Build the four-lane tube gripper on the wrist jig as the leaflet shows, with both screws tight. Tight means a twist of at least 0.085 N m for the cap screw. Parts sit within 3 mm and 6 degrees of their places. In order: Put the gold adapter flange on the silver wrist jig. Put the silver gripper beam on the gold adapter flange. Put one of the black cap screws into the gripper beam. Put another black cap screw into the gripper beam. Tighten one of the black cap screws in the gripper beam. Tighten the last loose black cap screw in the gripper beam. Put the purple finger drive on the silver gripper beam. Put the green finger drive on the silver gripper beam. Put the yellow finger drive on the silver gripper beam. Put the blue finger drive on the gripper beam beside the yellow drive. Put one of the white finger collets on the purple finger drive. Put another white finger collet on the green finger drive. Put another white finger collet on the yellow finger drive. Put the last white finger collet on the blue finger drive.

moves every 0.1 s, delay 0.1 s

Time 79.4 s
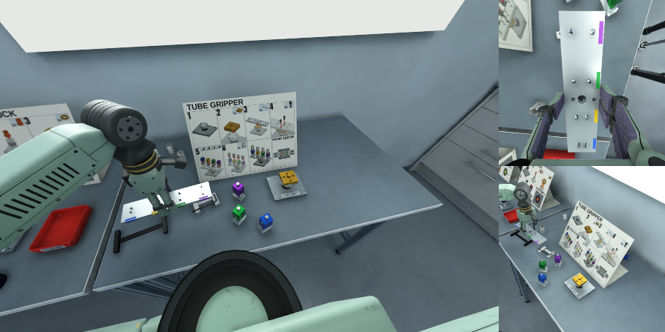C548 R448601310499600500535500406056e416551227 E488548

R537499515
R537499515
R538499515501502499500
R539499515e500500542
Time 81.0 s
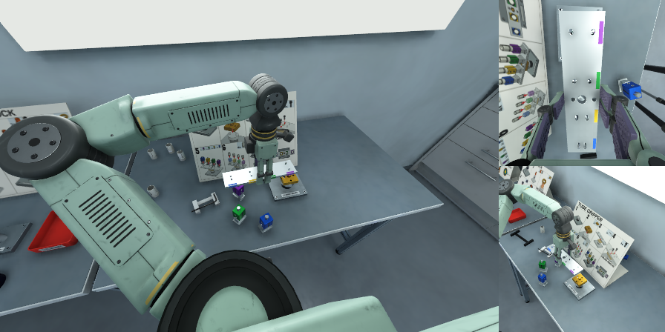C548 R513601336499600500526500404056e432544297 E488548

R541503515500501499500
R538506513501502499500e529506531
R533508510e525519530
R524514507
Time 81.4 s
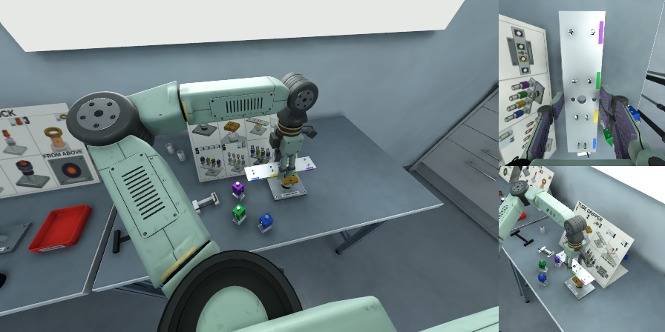C548 R530603343499600500524500403056e446544312 E488548

R515518505500501500500
R508516502
R505513500
R501508500
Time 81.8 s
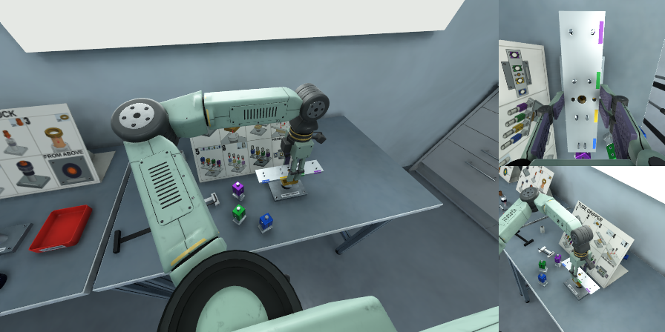C548 R538610345499600500523500403056e452550319 E488548

hold
hold
hold
hold
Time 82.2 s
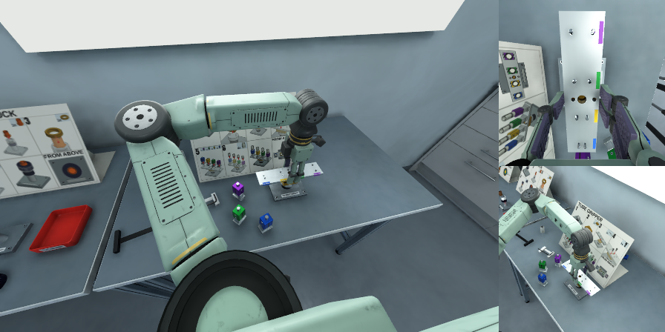C548 R538612345499600500523501403056e452551319 E488548

R500500500
R500501500
R500502500
R500502500
R500502500
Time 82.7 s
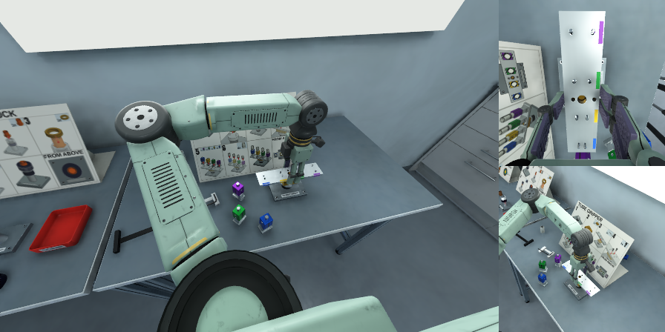C548 R538613345499600500523500403056e452552319 E488548

R500502500
R500502500
R500502500
R500502500
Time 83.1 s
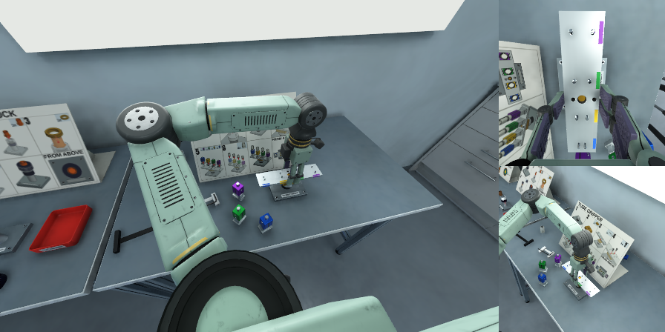C548 R538615345499600500523501403056e452552320 E488548

R500502500
R500501500
R500502500
R500503500
R500504500
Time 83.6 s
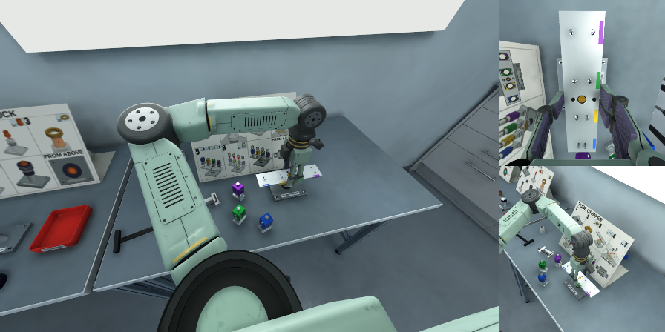C548 R538616346500600500523500403056e452553320 E488548

R500505500
R500499500
R500499500500500500500
hold
hold
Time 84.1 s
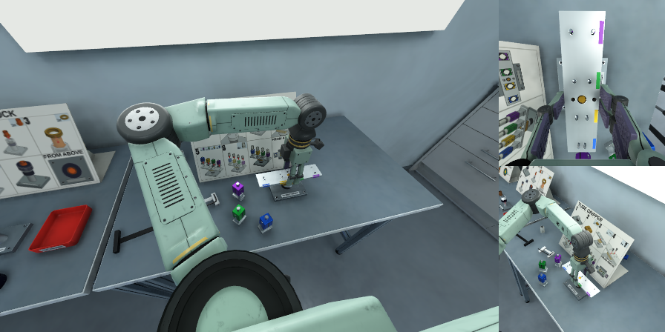C548 R538616346499600500523500403056e452553320 E488548

hold
hold
hold
hold
R500500500
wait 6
R500502500500500500520
hold
hold
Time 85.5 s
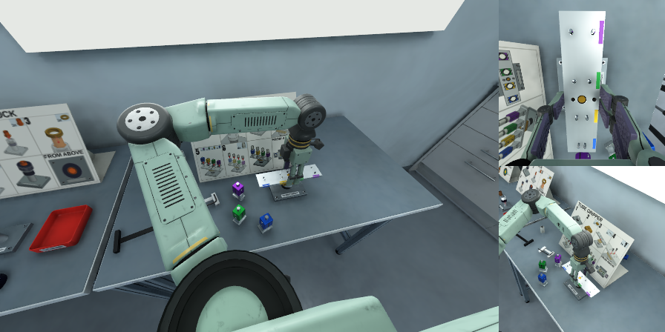C548 R538616346499600500523500403058e452553320 E488548

hold
hold
hold
R500494500
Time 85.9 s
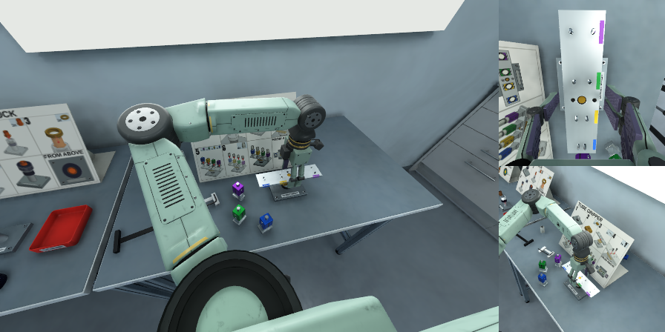C548 R538616346499600500523500403076e452553320 E488548

R500483499
R499475500
R500473500
R500479501
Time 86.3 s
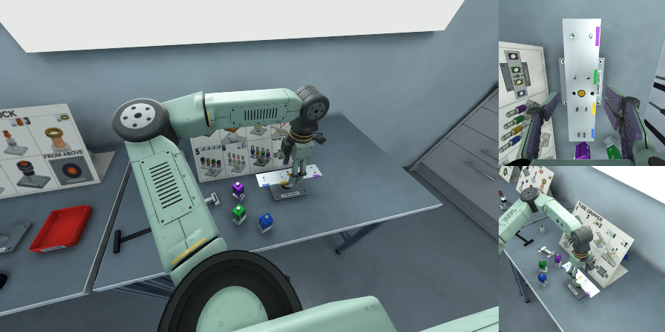C548 R538607345500600500523500403076e452549319 E488548

R500490500
hold
hold
hold
R509500502500500500460
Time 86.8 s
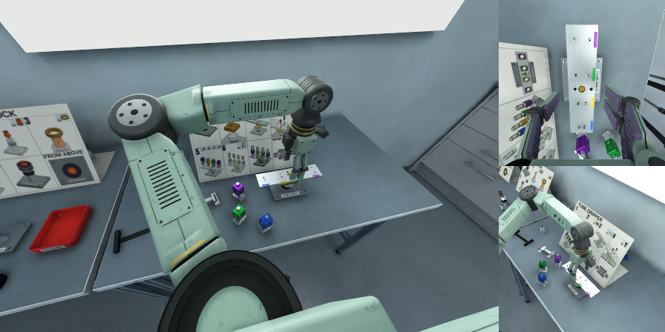C548 R538604345499600500523500403076e452548318 E488548

R518499503500500499460
R528499506500500500460
R534499509500500500460
R538498511500500500467
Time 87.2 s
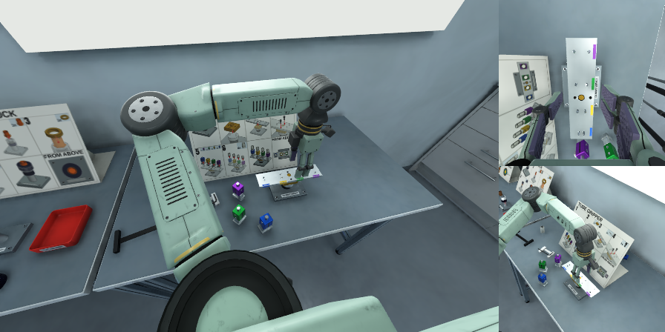C548 R545604347500600500523500403061e458547322 E488548

R536499513
R535499514
R533500516501500499500
R533500517
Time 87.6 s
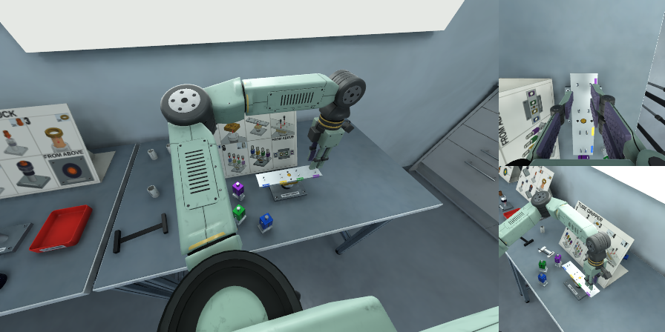C548 R562604353499600499523500403028e477547329 E488548

R532502519
R532505521
R529508522
R525509522
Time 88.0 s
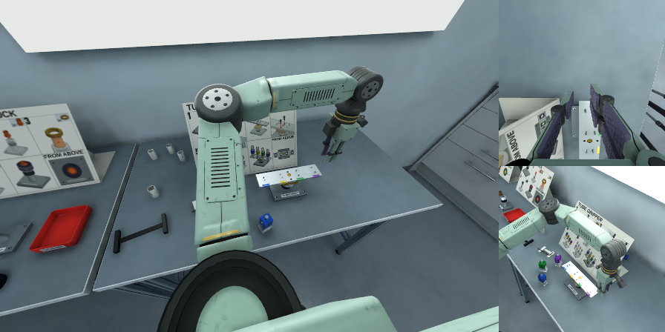C548 R574605361500600500523500403028e488549332 E488548

R519509520
R514507516
R509504511
R504502505
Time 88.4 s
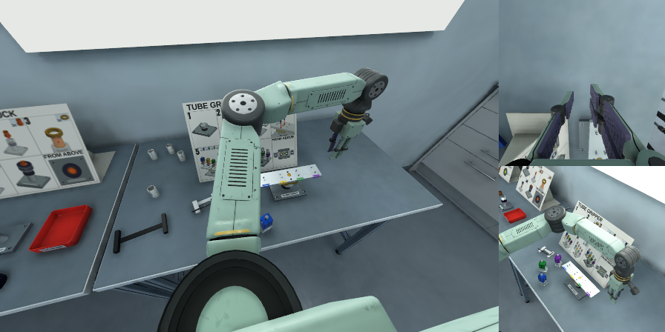C548 R583608369500600500523500403028e499552334 E488548

hold
hold
hold
hold
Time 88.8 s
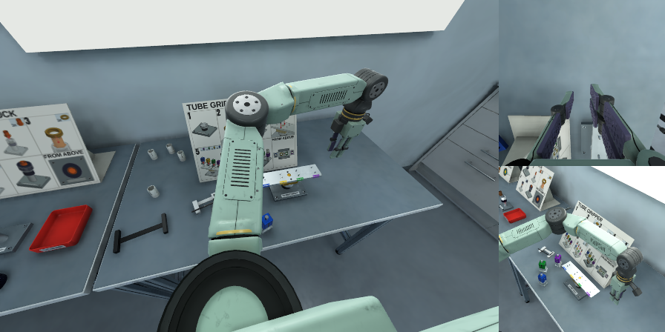C548 R584609370500600500523500403028e500553334 E488548

Re501489497
Re503478493
Re505473491
Re506474490
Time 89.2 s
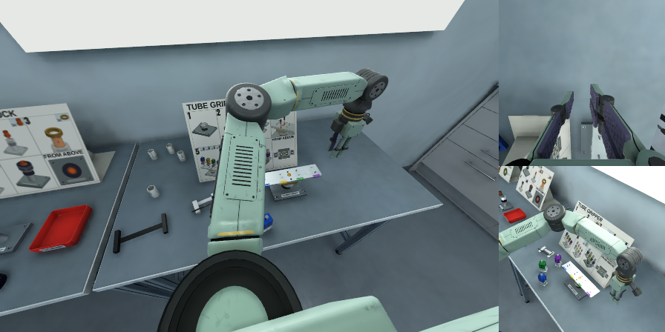C548 R584609370500600500523500403028e501548333 E488548

Re506476490
hold
R500499501
R500500501
